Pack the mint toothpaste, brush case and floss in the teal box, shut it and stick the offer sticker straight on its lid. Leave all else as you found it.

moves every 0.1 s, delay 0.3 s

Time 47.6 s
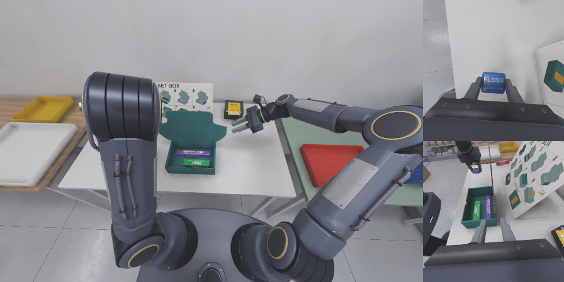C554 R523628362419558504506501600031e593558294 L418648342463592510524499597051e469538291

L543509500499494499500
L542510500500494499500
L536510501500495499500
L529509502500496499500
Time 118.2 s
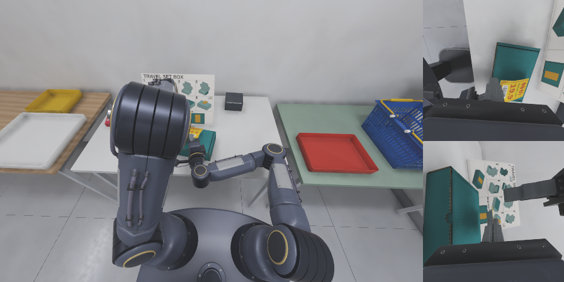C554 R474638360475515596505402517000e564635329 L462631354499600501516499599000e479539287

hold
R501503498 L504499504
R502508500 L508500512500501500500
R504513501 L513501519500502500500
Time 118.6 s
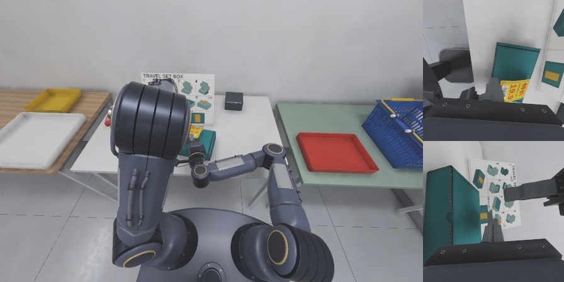C554 R474639359475516596505402517000e563635327 L462631353499600500516500599000e479539284

R504514501e505499499 L515500522500503500500
R502513500e503494501 L517500523500503500500
R500510499e501494502 L518501523500502500500
R499509498 L518503522501502500500
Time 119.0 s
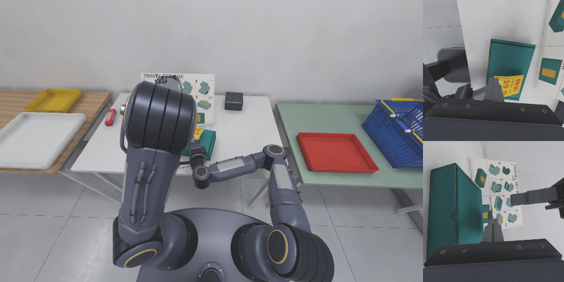C554 R475643360475515596505402517000e565636326 L466631359499600500518500598000e480541288

R500509498499500500500 L518505521501502500500
R499509497497500500500 L518510519
R499509497497500501500 L515515517
R499509497497500501500 L512521514
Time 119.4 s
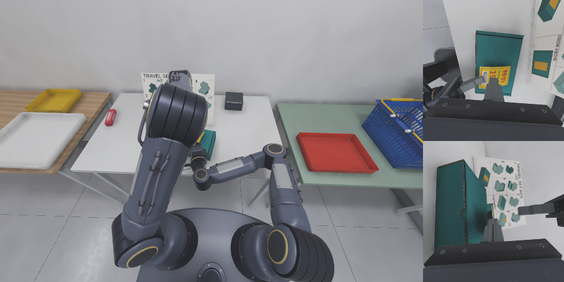C554 R475647360475515596505402517000e565635326 L473632369499600500521500598000e484546296

R500510497497500501500 L508525509
R500508496497500501500e500500500 L504525504
R499506497497500500500e499494502 L501522501
R499503497498500500500e498491503 L500516499
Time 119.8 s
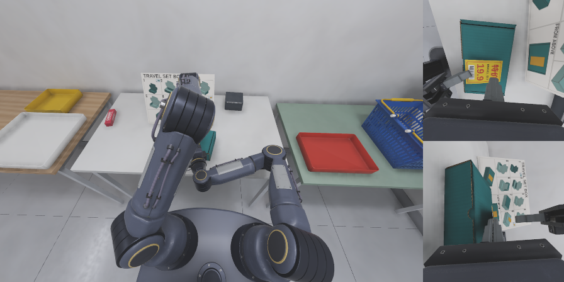C554 R475652359475519595506403522000e565637326 L479640376499600500522500598000e487553303

R499502498e499491503 L500511498
R500502498499500500500 L500506499
R500500499 L500501499
hold
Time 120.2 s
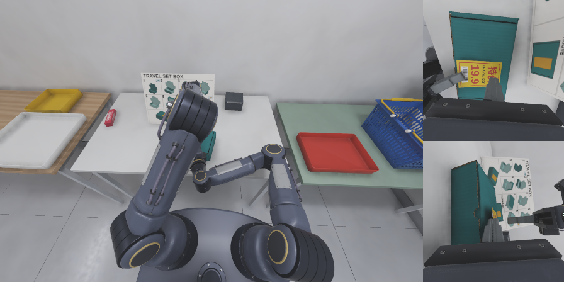C554 R475654358475523594507403525000e564636326 L480649377499600500522500598000e489557306

hold
hold
hold
hold
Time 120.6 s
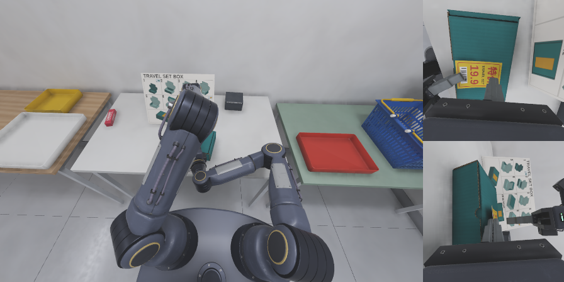C554 R475655358475523594507404526000e564634327 L480650377499600500522500598000e489557307

L501499499
hold
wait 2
R500500500 L500506501
R500500501 L500512503
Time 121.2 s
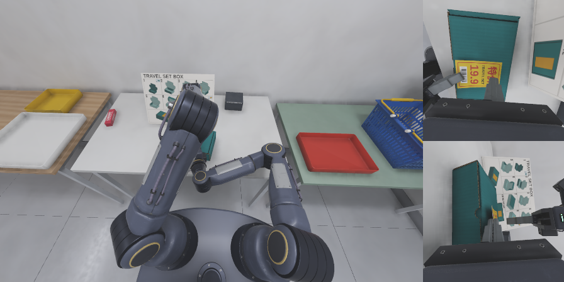C554 R475655358475523594506404526000e564634327 L480650377499600500522500598000e489557307

R500501503 L500514504
L500512503
R500500501 L500511501
L500510500
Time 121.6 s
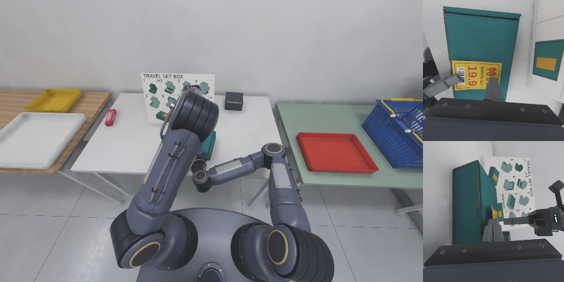C554 R475655358474523594506404526000e564634327 L480653378499600500522500598000e489559308

L499507500
L499505499
L500503499
Le503505502
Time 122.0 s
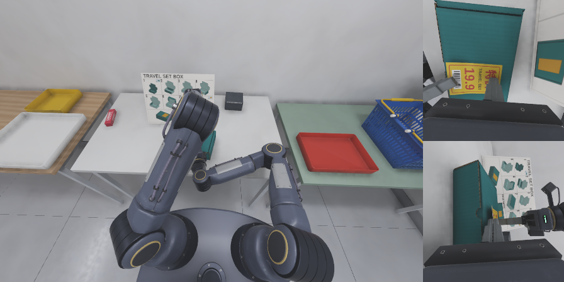C554 R475655359475523594506404526000e564634327 L480658379499600500522500598000e490561311

hold
hold
hold
R501498499500500500514
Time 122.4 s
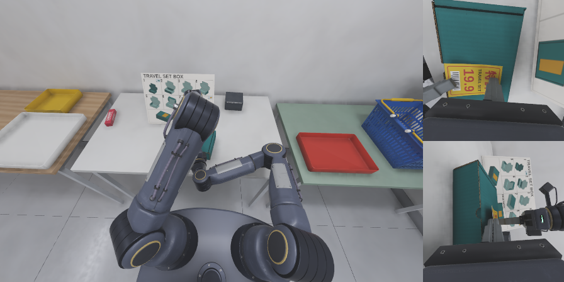C554 R475655359475523594507404526000e564634327 L480659379499600500522500598000e490562311

R501498499500500500508
R501497499
L500501499
R500498498
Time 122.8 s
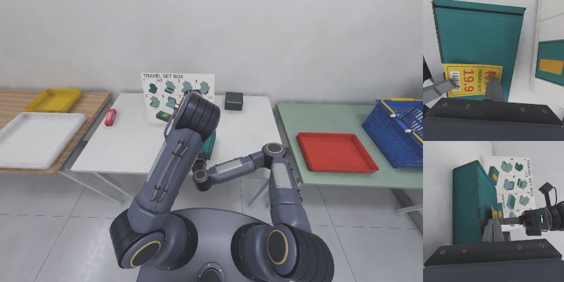C554 R475655359474523594507404526000e564634327 L480659379499600500522500598000e491562311

hold
hold
hold
hold
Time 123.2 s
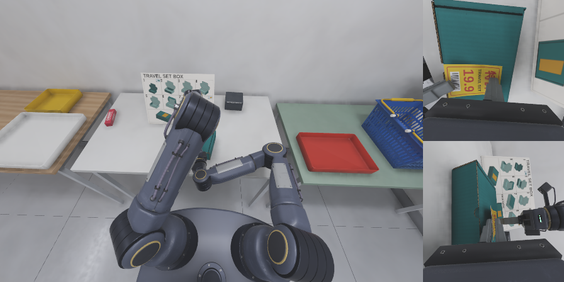C554 R475654359474523594507404526007e564634327 L480659379499600500522500598000e491562311

hold
R500499496
R499498491
R497498487
R495499484
R495500483
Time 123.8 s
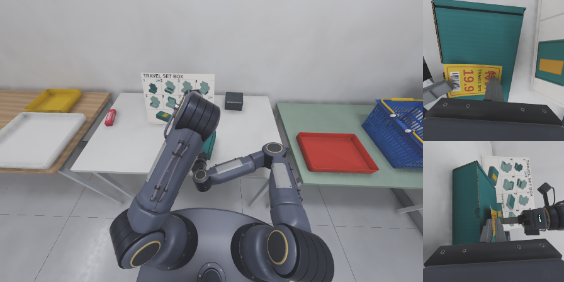C554 R475654358475523594507404526007e564634327 L480659379499600500522500598000e490562311

R496501483498500500493
R495504485496500501500
R496507487495500501500e492499501
R498512493495500501500e495493502
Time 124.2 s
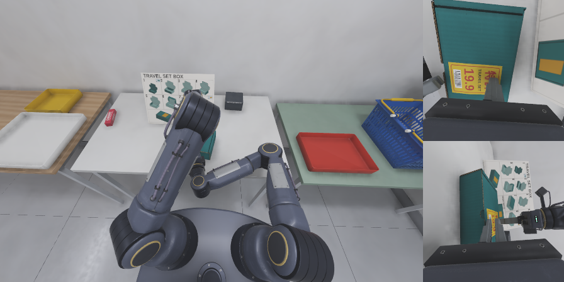C554 R473654352474524594507404526007e560635327 L480659379499600500522500598000e491562311

R499515497495500501500
R499514501496500501500e501499500
R500511502497500501500e502496501
R500507504e502491502
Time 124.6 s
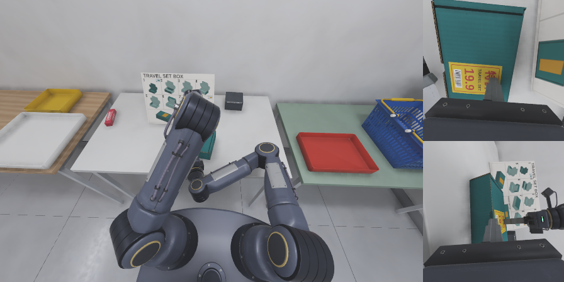C554 R472658348474530592508406533000e557634328 L480659379499600500522500598000e491562311

R501504504499500500500
Re501493501
hold
hold
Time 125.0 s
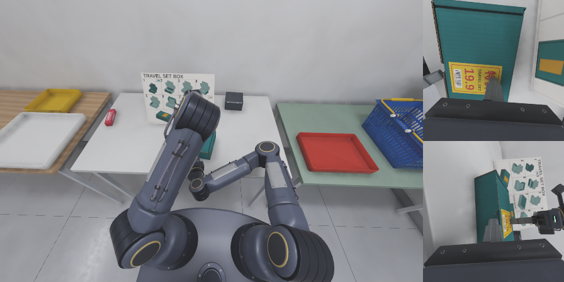C554 R472662349474533591509407536000e558633328 L480659379499600500522500598000e491562311

hold
L499500496
L498500492
L498500490
L498500490
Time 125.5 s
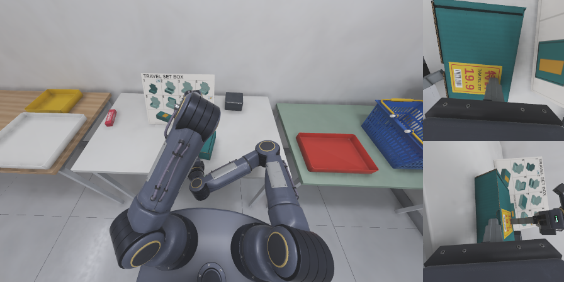C554 R472663349474533591509407537000e558632328 L480659379499600500522500598000e491563311

L499500490
L499501490
L499500491
L498500491
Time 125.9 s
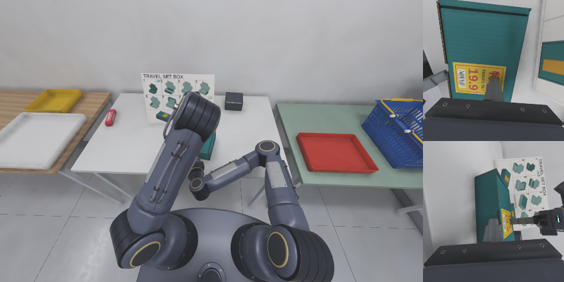C554 R472663349474533591509407537000e558632328 L479659376499600501522499598000e491561309

L498500490
L498500490
L498500490
L498500490
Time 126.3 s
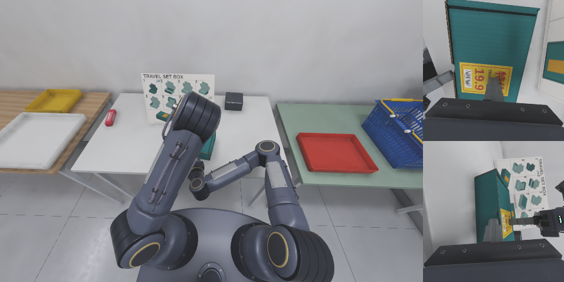C554 R472663349474533591509407537000e558632328 L479659373499600501522500598000e491559307

L498500490
L498501491
L498501491
L498501490
